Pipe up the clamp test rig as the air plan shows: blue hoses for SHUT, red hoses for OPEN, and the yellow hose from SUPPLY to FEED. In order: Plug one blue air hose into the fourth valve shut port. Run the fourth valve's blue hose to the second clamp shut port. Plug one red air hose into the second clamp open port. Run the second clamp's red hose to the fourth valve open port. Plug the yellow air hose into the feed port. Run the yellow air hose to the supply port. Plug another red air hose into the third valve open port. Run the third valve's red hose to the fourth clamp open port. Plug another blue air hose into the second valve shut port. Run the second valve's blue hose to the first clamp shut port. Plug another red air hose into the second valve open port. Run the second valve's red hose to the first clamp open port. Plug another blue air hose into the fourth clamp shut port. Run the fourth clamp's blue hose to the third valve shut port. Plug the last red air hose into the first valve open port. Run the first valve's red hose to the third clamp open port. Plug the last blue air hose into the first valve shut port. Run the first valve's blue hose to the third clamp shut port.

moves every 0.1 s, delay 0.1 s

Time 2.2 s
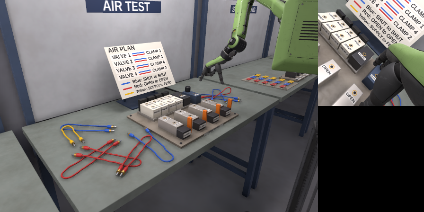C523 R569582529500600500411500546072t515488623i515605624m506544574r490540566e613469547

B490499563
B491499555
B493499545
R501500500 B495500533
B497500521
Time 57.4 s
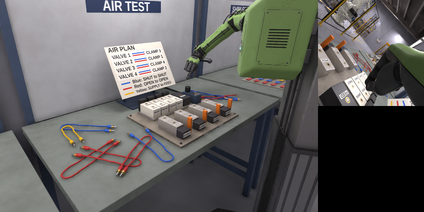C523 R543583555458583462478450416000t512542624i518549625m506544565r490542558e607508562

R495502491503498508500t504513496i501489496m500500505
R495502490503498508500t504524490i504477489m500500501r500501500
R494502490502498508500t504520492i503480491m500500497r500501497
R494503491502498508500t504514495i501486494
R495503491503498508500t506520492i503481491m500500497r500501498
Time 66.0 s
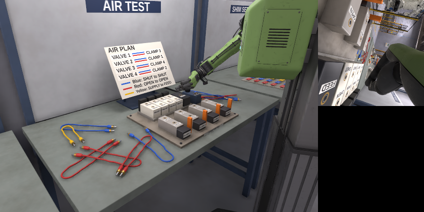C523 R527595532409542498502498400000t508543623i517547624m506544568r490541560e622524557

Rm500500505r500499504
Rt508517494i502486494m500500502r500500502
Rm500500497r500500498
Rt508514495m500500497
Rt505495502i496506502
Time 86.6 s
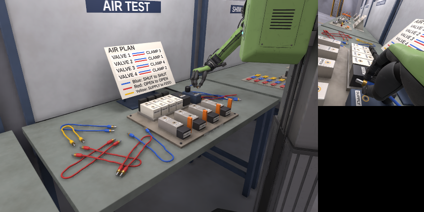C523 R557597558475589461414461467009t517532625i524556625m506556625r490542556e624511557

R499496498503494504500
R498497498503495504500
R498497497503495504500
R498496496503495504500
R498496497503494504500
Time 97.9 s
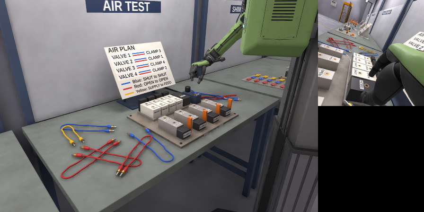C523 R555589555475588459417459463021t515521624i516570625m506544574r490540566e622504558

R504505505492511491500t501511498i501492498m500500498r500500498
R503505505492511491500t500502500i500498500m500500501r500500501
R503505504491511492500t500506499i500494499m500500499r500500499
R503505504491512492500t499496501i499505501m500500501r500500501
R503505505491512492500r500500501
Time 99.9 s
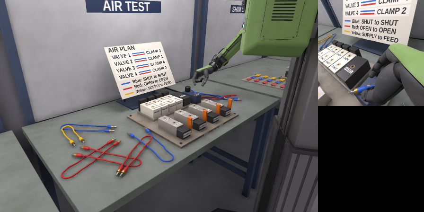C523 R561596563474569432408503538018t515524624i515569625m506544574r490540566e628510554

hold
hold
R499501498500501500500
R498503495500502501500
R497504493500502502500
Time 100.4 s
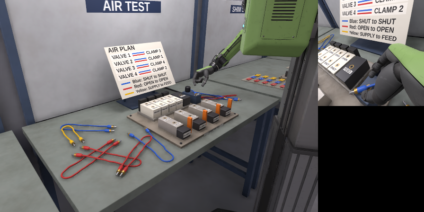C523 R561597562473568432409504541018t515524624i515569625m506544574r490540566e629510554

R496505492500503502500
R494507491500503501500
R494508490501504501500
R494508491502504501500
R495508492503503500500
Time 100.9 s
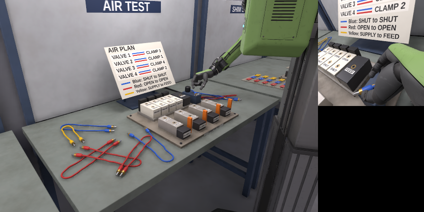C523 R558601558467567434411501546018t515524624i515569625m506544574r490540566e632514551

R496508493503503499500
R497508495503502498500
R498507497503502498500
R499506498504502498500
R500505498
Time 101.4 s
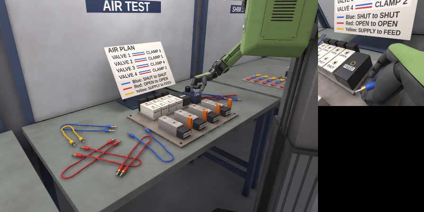C523 R556605555465572440414501550018t515524624i515569625m506544574r490540566e634517549

R500504498503501499500
R500504499503501498500
R500502500
R500502500501500499500
R500502500
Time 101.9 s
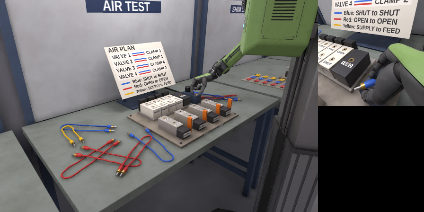C523 R556607555466575444414500552018t515524624i515569625m506544574r490540566e635517548

hold
hold
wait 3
R500501499501501500500
Ri499501501
hold
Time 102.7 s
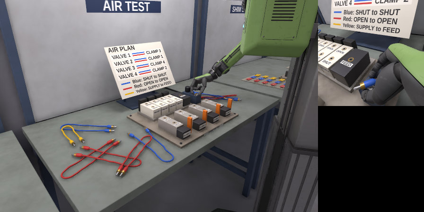C523 R556607555466576445415500552018t515524624i516569625m506544574r490540566e635517548

hold
Ri498502500
hold
Rt500504500i499496500
Rt500505500i500496500
Rt500505500i500496500
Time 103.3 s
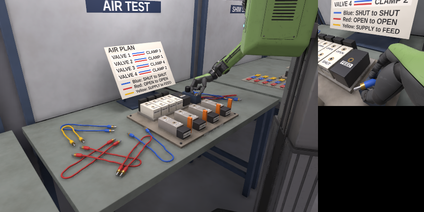C523 R556607555466576445415499552017t515524624i515568625m506544574r490540566e635518548

Rt500505500i500494500
Rt500502500
Rt500499500i500494500
Ri500492499
Ri500492499
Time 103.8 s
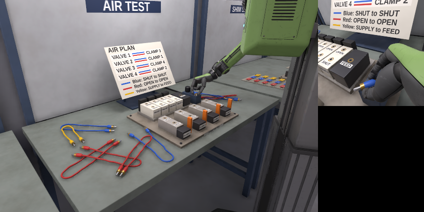C523 R556607555465576445415499552011t515528625i516565626m506544574r490540566e635518548

Ri500492499
Ri500494500
Rt500501500i500493500
Ri501493499
Rt501506499
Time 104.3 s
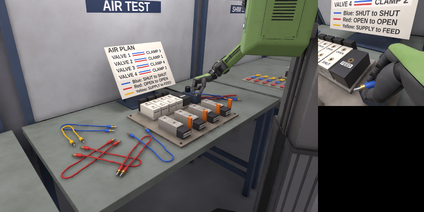C523 R556607555466576445415499552009t515527625i516558627m506544574r490540566e635518548

Rt501510498i502490496m500500498r500500498
Rm500500497r500500497
Rm500500497
Rt501509498m500500497r500500497
Rt501510497i501491496m500500497r500500497
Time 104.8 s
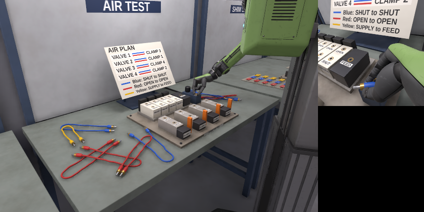C523 R556608555466576445415500552005t515529625i517554626m506544571r490540564e635517548

Rt501511497i501490496m500500497
Rm500500497r500500497
R501500500
Rm500500497r500501497
hold
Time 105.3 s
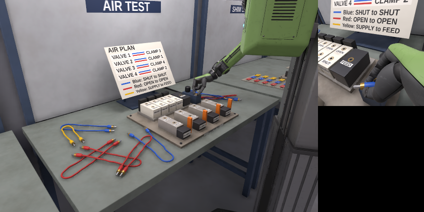C523 R556607555466576445415500552004t515530624i517554625m506544567r490540559e635517548

Rm500500497r500501498
hold
hold
Rm500501499r500501499
R501501499
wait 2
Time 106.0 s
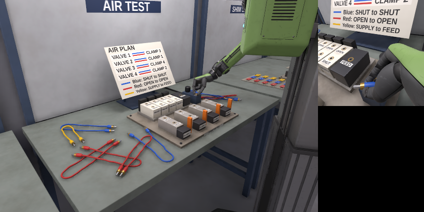C523 R556608555466576445415500552005t515530624i517554625m506545563r490542556e635517548

hold
hold
hold
hold
hold
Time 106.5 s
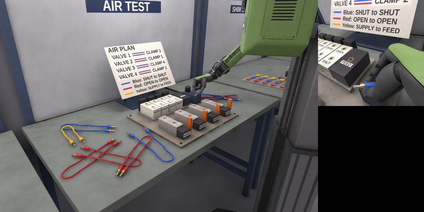C523 R556608555466576445415500552005t515530624i517554625m506545563r490543556e635517548

hold
hold
hold
hold
hold
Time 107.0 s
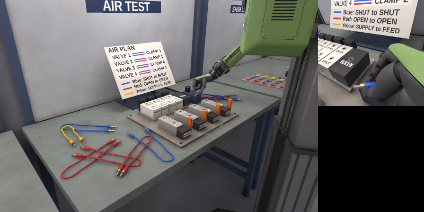C523 R556608555466576445415500552005t515530624i517554625m506545563r490543556e635517548

hold
hold
hold
hold
hold
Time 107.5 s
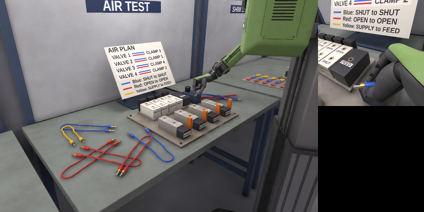C523 R556608555466576445415500552005t515530624i517554625m506545563r490543556e635517548

hold
hold
hold
hold
hold
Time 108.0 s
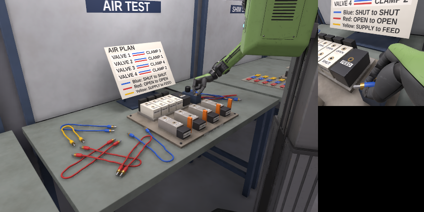C523 R556608555466576445415500552005t515530624i517554625m506545563r490543556e635517548

hold
R500500500
R500499500499500499500
R499499500
R499499500500499500500t500509498i501492498r500501500
Rt500506499i500495499
Rt500505499i500496499m500499502r500499502
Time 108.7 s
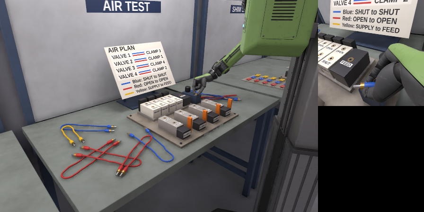C523 R556607555467576444415501552005t515530624i516554625m506545563r490543556e635517549

Rm500499503r500499503
Ri501495498m500499503r500499503
Rm500500503
hold
hold
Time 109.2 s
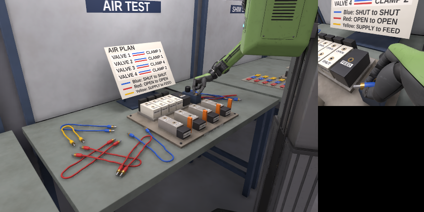C523 R556607555467576444414500552005t515530624i516555626m506544566r490542559e635517549

hold
hold
hold
hold
hold
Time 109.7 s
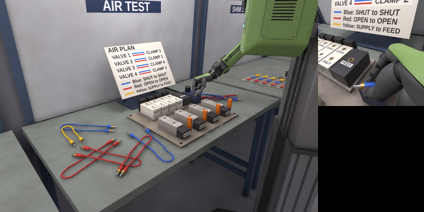C523 R556607555467576444414500552005t515530624i516555626m506544568r490542559e635517549

hold
hold
hold
hold
hold
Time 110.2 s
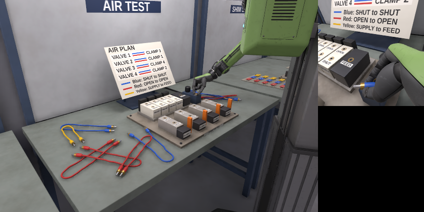C523 R556607555467576444414500552005t515530624i516555626m506544568r490542559e635517549

hold
hold
hold
hold
hold
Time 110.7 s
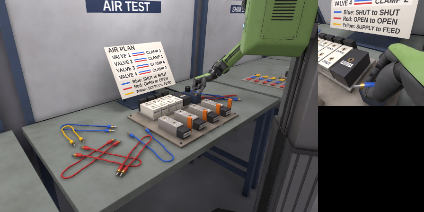C523 R556607555467576444414500552005t515530624i516555626m506544568r490542559e635517549

hold
hold
hold
hold
hold
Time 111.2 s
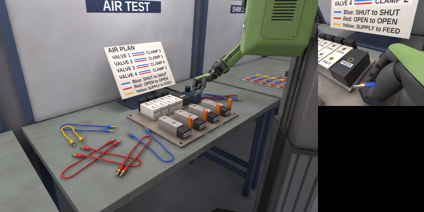C523 R556607555467576444414500552005t515530624i516555626m506544568r490542559e635517549

hold
hold
hold
hold
hold
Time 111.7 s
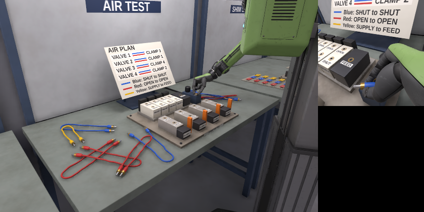C523 R556607555467576444414500552005t515530624i516555626m506544568r490542559e635517549

hold
hold
hold
hold
hold
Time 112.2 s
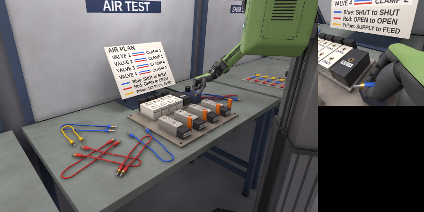C523 R556607555467576444414500552005t515530624i516555626m506544568r490542559e635517549

hold
hold
hold
hold
hold
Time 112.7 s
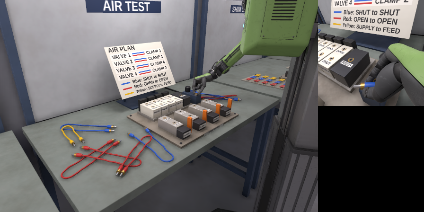C523 R556607555467576444414500552005t515530624i516555626m506544568r490542559e635517549

hold
hold
hold
hold
hold
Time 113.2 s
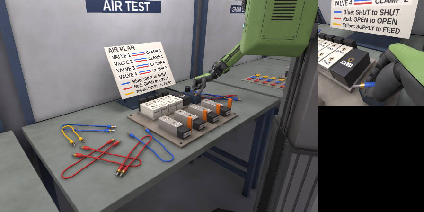C523 R556607555467576444414500552005t515530624i516555626m506544568r490542559e635517549

hold
hold
hold
hold
hold
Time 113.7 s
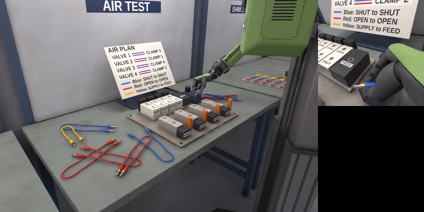C523 R556607555467576444414500552005t515530624i516555626m506544568r490542559e635517549

R500497500
R500492500e500492500
R500490499e500490500
R500494499
hold
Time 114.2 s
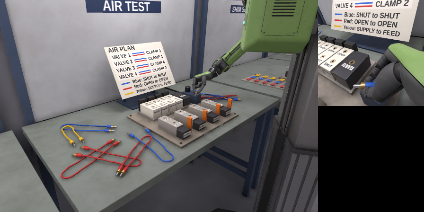C523 R556604555467576444414501552005t515530624i516555626m506544568r490542559e634514549

hold
hold
hold
hold
hold
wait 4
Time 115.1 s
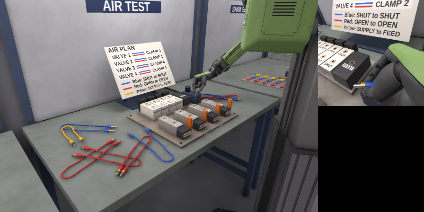C523 R556604555467576444414501552005t515530624i516555626m506544568r490542559e634514549

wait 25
Rt501509497i501492497r500499501
Rt501513496i502487495m500500498r500500499
Rt501513496m500500497r500501498
Rr500501497
Rm500500497r500501498
Rm500501498
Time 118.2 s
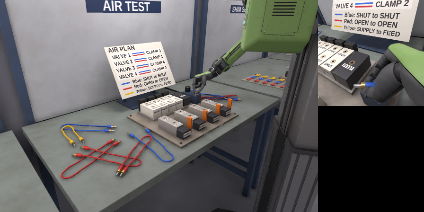C523 R556604555467576444414501552004t515530624i516554625m506544565r490543558e634514549

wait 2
R499499500500499500500
R499498499501498500500
R499498499502497501500
R499497499502496501500
R499497499502496501500
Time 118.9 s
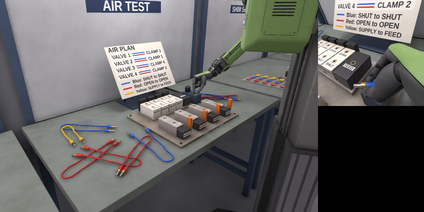C523 R556604555468577444413499549004t515531624i516554625m506545563r490543557e634513549

R499497498503495501500
R499497498503495501500
R499497498502496501500
R500497499502496501500
R500497499503495501500
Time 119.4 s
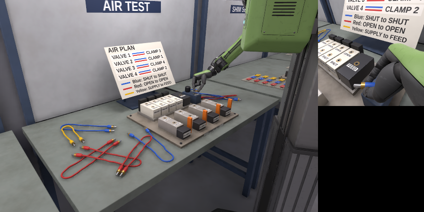C523 R556602554471578445409496542004t515531624i516554625m506545563r490543557e633512550

R499497499503495501500
R499497499503496501500
R499497500502496501500
R500497499503496501500
R500498499503496500500
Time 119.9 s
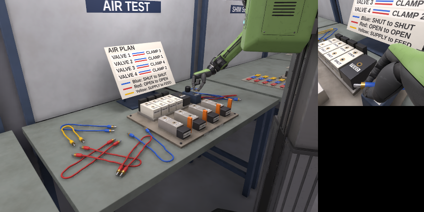C523 R556601554474581447406492534004t515531624i516554625m506545563r490543557e631510551

R500498499503495501500
R499498500502495501500
R499498500502496501500
R499497500503496501500
R500497499503495501500
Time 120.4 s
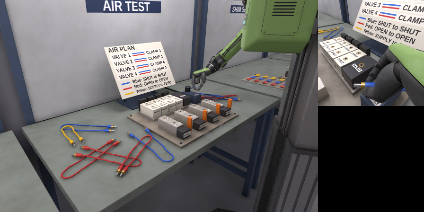C523 R555600554477583449404489525004t515531624i516554625m506545563r490543557e630508553

R500497499503496501500
R499498499503496501500
R499498500503496501500
R500498500502496501500
R500498499502496501500
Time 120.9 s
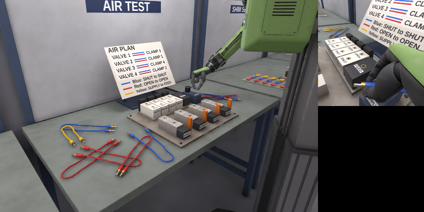C523 R555599554479585452402486517004t515531624i516554625m506545563r490543557e629507554

R499498499503495501500
R499497499503495501500
R499498499503496502500
R499498499503496502500
R500498499502496501500
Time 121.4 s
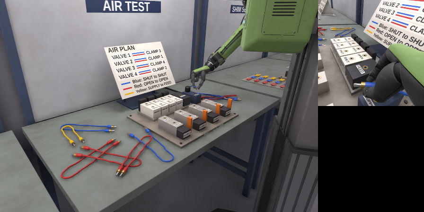C523 R555598554481587455402483508004t515531624i516554625m506545563r490543557e627505555

R500498499502496501500
R499497499503496502500
R498497499503495502500
R499498499503495501500
R499498499502496501500
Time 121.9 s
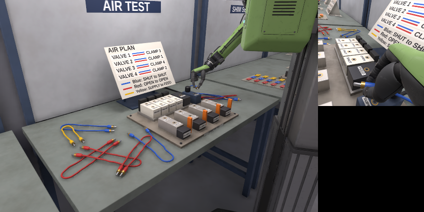C523 R555596553482589458402479499004t515531624i516554625m506545563r490543557e626504555

R499498499502496502500
R499498499503496502500
R499498498503496502500t501509497i501491496r500500499
R499498498502496502500t500497502i499504503m500498511r500497510
R499498499502497501500t500499502i499503502r500497510
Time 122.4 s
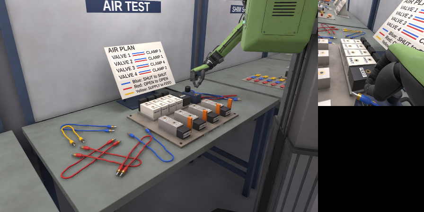C523 R554596553482590461403477490000t515537622i517547623m506545563r490543556e625503556

R499498499502497501500t500501502
R499499499502498501500t500504501
R499499499501499501500t500506500
Rt500507500
Rt501505498i500499500
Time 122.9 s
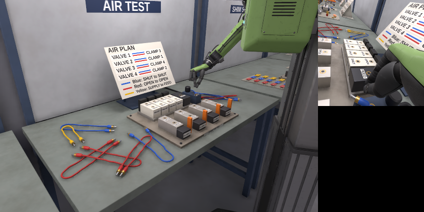C523 R554595553482591463404475485000t515536625i517548625m506543574r490540566e624502556

Rt501503499i500502501r500500499
hold
Rt504530486i506472485m500500497r500500497
Rr500500497
Rt504528487i505474486m500500497r500500497
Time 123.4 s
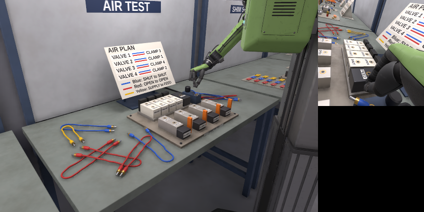C523 R554595553482591462405475485000t515540624i517549625m506543574r490540565e624502556

Rt505526488m500500497r500500497
Ri505474486m500500497r500500497
Rt506527487m500500497r500500497
Rt506526488i505475487m500500497r500501497
Ri505476487m500500497r500501497
Rt505524489i504477488m500500497
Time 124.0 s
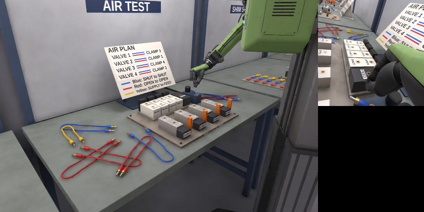C523 R554595553482591462404475485000t513541624i517549625m506543567r490540559e624502556

Rt505521491i504480490m500501498r500501499
Rt506527487i505474486m500501498r500502499
Rt504520492i503482492m500501500
Rt504510497i501498499m500497511r500501500
Rt502484503i500525504m499504535r500499503
Rt500464503i503548502m499538557r500498506
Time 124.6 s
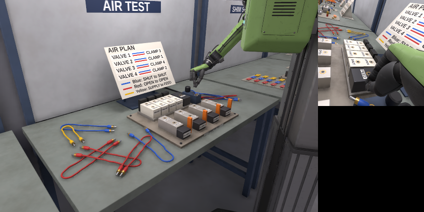C523 R554595552482591462404475485000t513542624i518551626m507542571r490543557e624502556

Rt500454501i504549499m496556548r500498508
Rt501463497i505530496m501556524r500498507
Rt502477496i504514497m503526504r500499504
Rm502514499
Ri501504499m501506499
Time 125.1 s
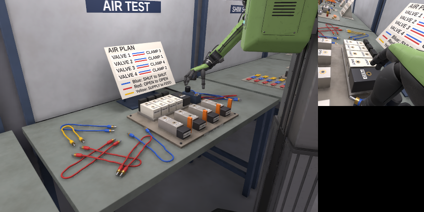C523 R554595552482591462404475485096t515491624i523603625m505600626r490540566e624502556

hold
R501500500t500508501i500488501m501490500
R501501500500500499500t500516501i500488501m500488500
R501502500501501498500t500515501i500487500m500488500
R500502500501501498500t500512500i500489500m500488500
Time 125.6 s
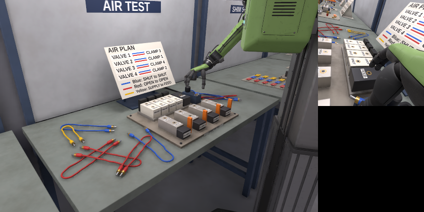C523 R554595553483591463404476485080t515500625i523594625m506595625r490540566e624502556

R500502500501501498500t500512500i500488500m500488500
R501502500t500513500i500488500m500488500
R501501499500501498500t500512500i500488500m500488500
R501502499500501498500t500510500i500488500m500488500
R501502500501501498500t500509500i500489500m500488500
